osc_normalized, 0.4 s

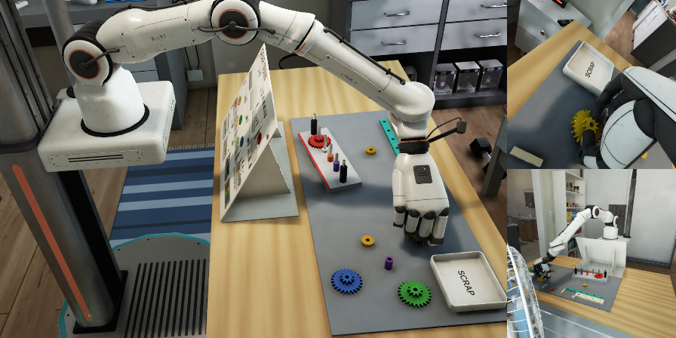R 770 -290 12, 0 0 -100, 0 -100 0, 10, tips 24 43 154, 26 86 156, 9 62 97, -14 57 87, -30 57 78. Base. Camera 427 -1044 842, -2 78 -63, 100 -3 -7

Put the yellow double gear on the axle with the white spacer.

[-0.024, 0.047, 0.283, 0.000, 0.000, -0.028, 1.00, 0.000, 0.000, 0.000, 0.000, 0.000, 0.000, 0.000, 0.004, -0.033, -0.002, 0.008, -0.031, -0.007, 0.010, -0.028, 0.000, 0.000, 0.000]
